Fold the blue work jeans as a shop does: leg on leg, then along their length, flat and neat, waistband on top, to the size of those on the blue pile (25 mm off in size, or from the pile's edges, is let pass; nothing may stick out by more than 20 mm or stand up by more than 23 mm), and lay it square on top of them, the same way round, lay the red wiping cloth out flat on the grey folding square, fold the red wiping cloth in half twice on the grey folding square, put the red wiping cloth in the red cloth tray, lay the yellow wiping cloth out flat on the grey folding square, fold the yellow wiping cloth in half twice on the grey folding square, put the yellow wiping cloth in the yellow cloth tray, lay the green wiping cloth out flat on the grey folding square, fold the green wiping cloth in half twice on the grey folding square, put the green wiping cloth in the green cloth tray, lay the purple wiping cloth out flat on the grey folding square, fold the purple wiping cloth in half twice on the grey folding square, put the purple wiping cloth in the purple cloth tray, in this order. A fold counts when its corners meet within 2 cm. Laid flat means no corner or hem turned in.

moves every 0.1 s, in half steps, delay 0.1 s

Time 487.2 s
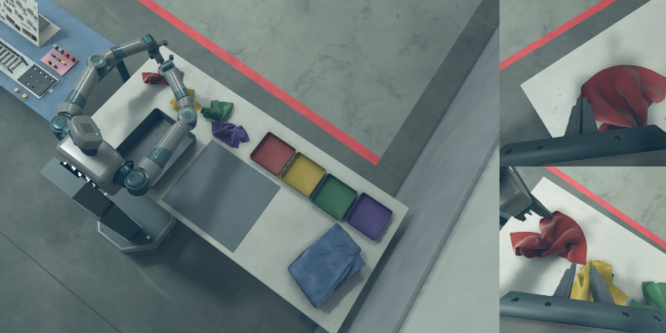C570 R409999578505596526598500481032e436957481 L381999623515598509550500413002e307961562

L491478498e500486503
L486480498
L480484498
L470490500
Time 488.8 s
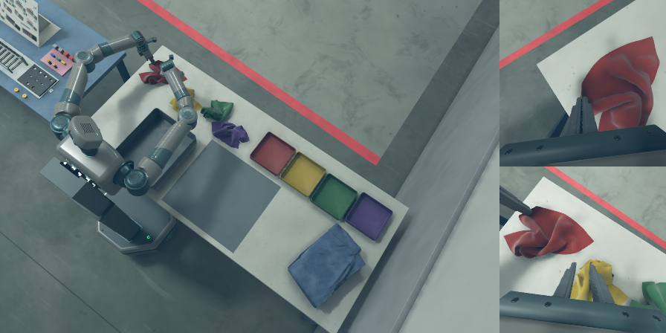C570 R409999578505597526598500481032e437957481 L365999626515598509550500413002e291958565

hold
R506502511503498500500
R513508528507498498500
R521518551513494498500
R526526572515492498500
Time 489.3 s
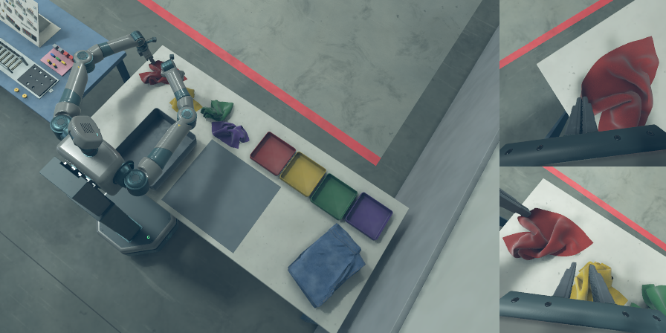C570 R410999580505596527598500482032e436957481 L365999625515598509550500413002e290958565

R531534582518492498500
R532540583521492498500
R526542570520492496500
R518544554520494496500
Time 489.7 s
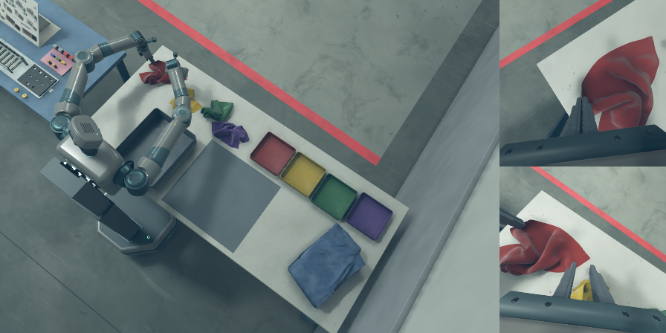C570 R415999593504593536599501487032e428961484 L365999625515598509550500413002e290958565

R512548538515496498500
R508550527514498497500
R504548517510500498500
R502542510
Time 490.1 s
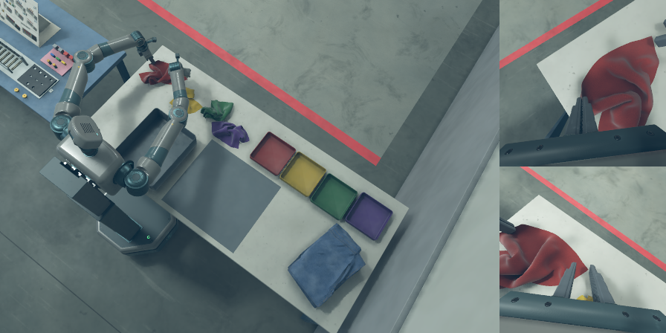C570 R417999600505590543599500489032e422966486 L365999625515598509550500413002e290958565

R502532504506500500500
R500524500
R498516496
R500512494
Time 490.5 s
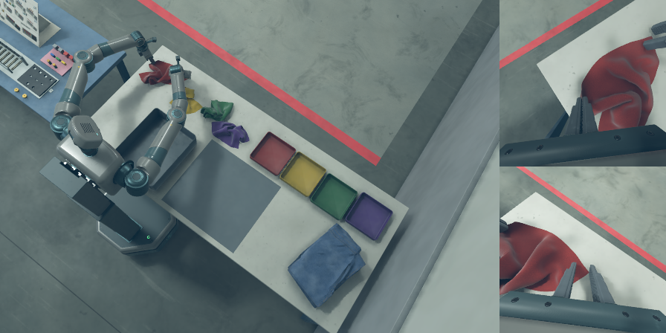C570 R417999601505589545599500489032e420970486 L365999625515598509550500413002e290958565

R498510493
hold
hold
R500504494
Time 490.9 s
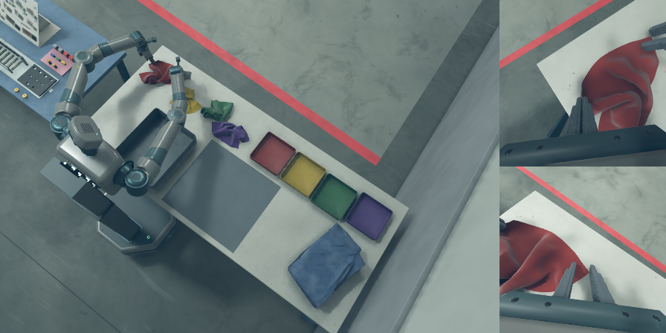C570 R417999601505589546599500489032e419971486 L365999625515598509550500413002e291958565

R500504494500500500493
hold
hold
hold
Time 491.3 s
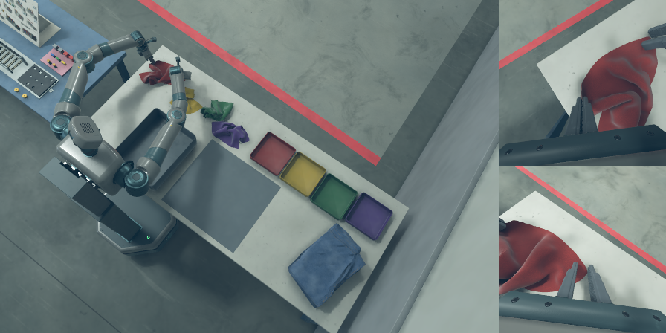C570 R417999601505589546599500489025e419971486 L365999625515598509550500413002e291958565

R500504494500502500494
hold
R498504493
hold
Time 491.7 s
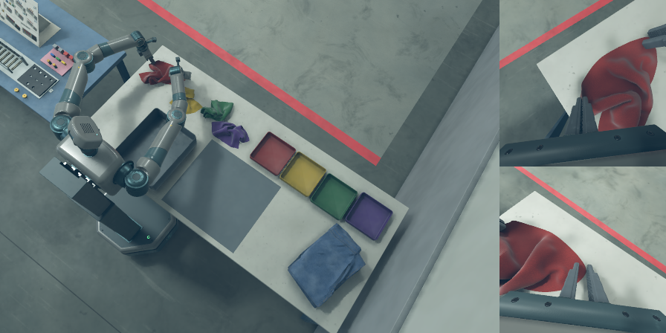C570 R417999601505589546599500488019e419971486 L365999625515598509550500413002e291958565

hold
hold
hold
R500504494497500500493
R498504493
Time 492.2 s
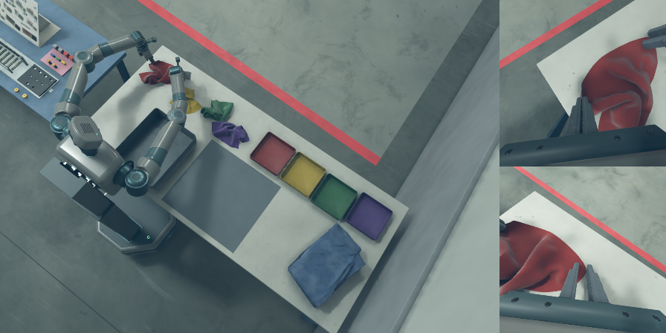C570 R417999601506588546599500488019e420971486 L365999625515598509550500413002e291958565

hold
hold
R498504493500500500496
hold
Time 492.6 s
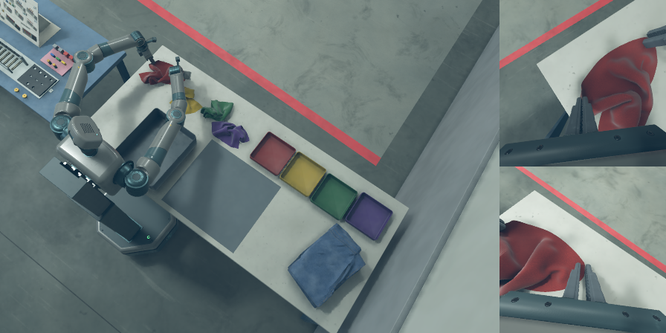C570 R417999601506589545599500488007e419971486 L365999625515598509550500413002e291958565

hold
hold
hold
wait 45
R500506494499500501495
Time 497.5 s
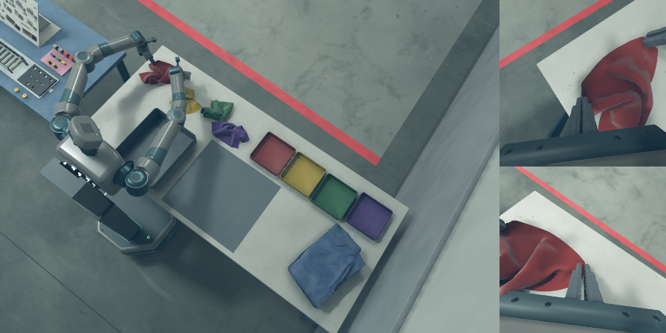C570 R417999601506589546599500488007e419971486 L365999625515598509550500413002e291958565

hold
hold
hold
hold
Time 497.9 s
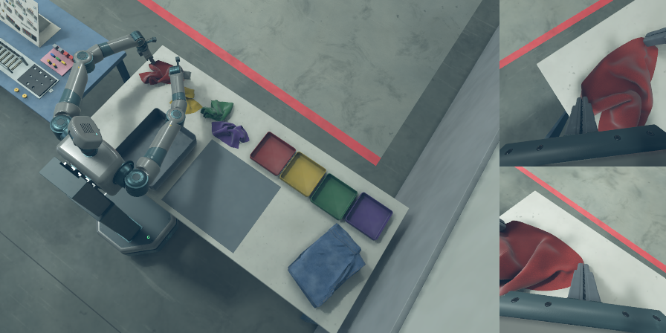C570 R416999601505589546599500488002e418971486 L365999625515598509550500413002e291958565

R500506494500500500500
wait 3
R498500490e496496502 L500494497
R498494487 L498490496
R495484482 L496484496501502501500
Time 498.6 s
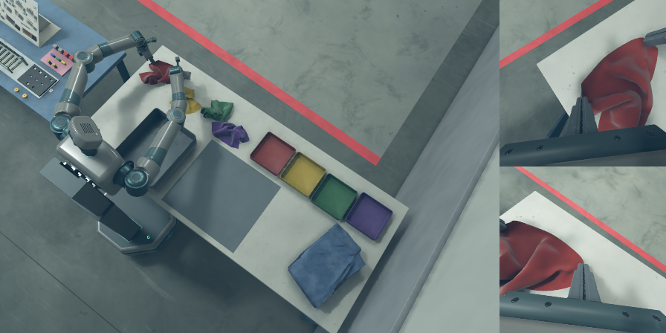C570 R416999601505589546599500488002e419971486 L365999625515598509550500413002e291958565

R495470476500498500500 L493476493501504501500
R493454472 L490466491500506500500
R493444469 L488460489500508500500
R490438469500498500500 L487456488500508500500
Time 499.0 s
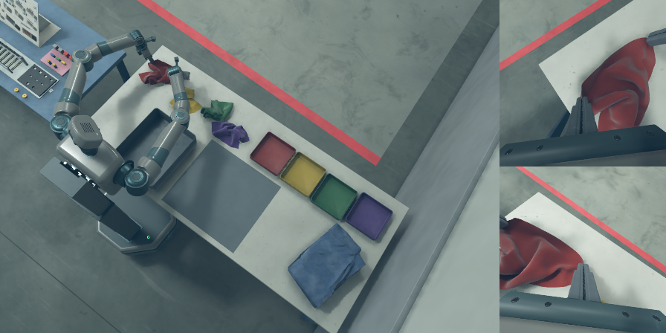C570 R415999599505589546599500489002e425969484 L364999625515598509548500412002e289956565

R489438468499496501500 L485452489500508500500
R487438467e535468489 L485450487500506500500
R487434467499496501500 L485446484500506500500
R484428464497494500500 L482440481500506500500
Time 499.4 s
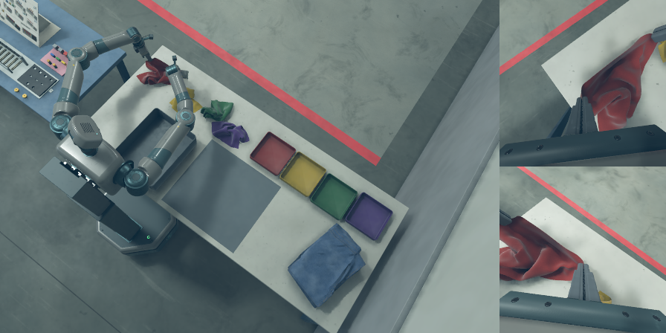C570 R414999594505589546600500490002e433965481 L361999624516598508545500410002e285953565

R484422464497492500500 L479432478500508500500
R481414464497490500500 L478422474499508501500e473462500
R480410463497488500500 L477414471499508501500
R478408461497486500500e524450492 L480404468500510500500
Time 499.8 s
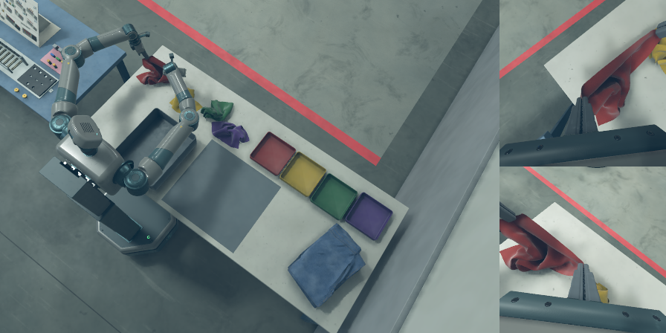C570 R411999589503589545600500494002e439959479 L358999621516598508541500409002e279948565

R478406459497486500500 L479400467500510500500
R477404460497488500500 L479400467500510500500
R476406461496488502500 L476400467499508501500
R477408460496490502500 L479400467499508501500
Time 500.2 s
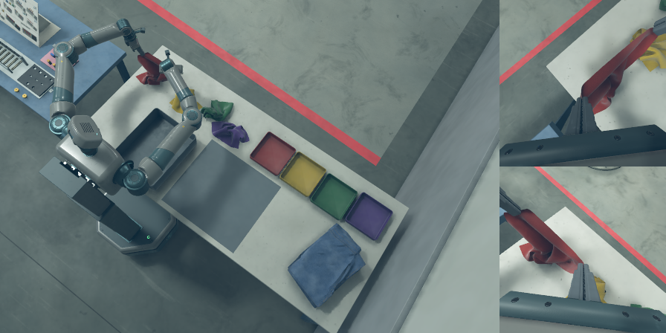C570 R407999584500590544600500501002e443951477 L355999616516598507536501407002e273940565

R478410459494492500500 L479402467499506501500
R480408457494494500500e507444495 L480402466499506501500e485458492
R482406454 L481404464499506501500
R487404455494498500500 L484404464499508501500
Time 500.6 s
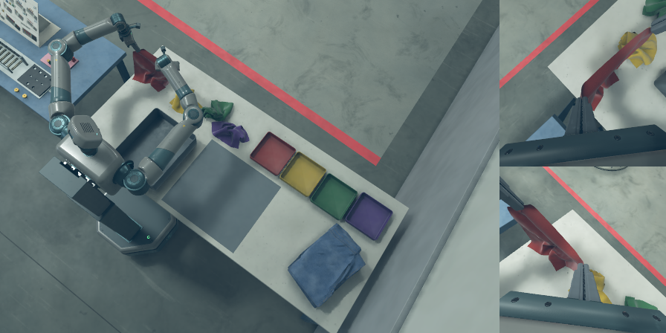C570 R404991578498591542600500506002e446943476 L352991611516598506533500406002e268934563

R488404457494498500500 L488404462
R491402457494498500500 L491404462499506504500
R494404454493498499500 L494404459499506504500e507454493
R494404451 L495406458499506504500
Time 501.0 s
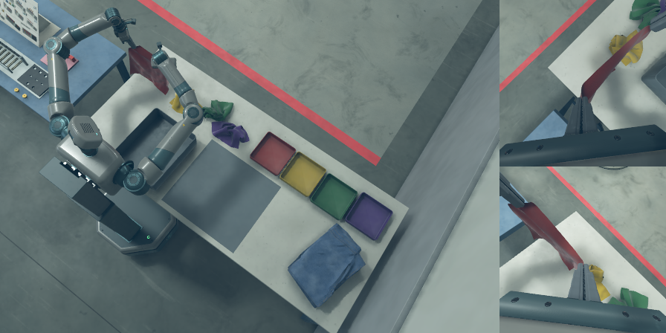C570 R402976572497592540600500507002e447934474 L350976606516599505530500405002e266928562

R493406448493498499500 L496404453500506503500
R493412445e502442486 L496408451500506503500
R495416444493498499500 L496414451500506503500
R497422438493500499500 L496422448497504503500
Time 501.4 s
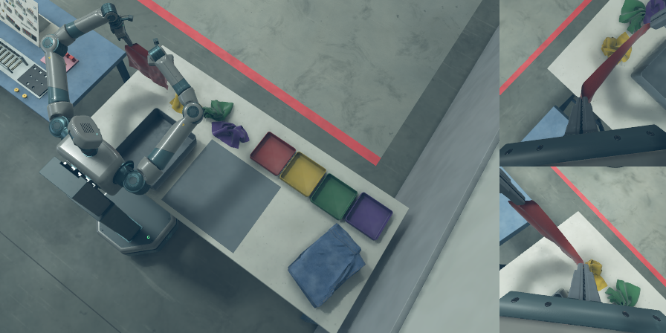C570 R401962564497593537600500507002e447925472 L349962600514599505527501404002e266921561

R498428431490500499500 L497426441497502503500
R502430423489500501500 L498430431499502504500
R503434416487500499500 L502432421499502504500
R509436410484500499500 L506436411499500504500e508460488
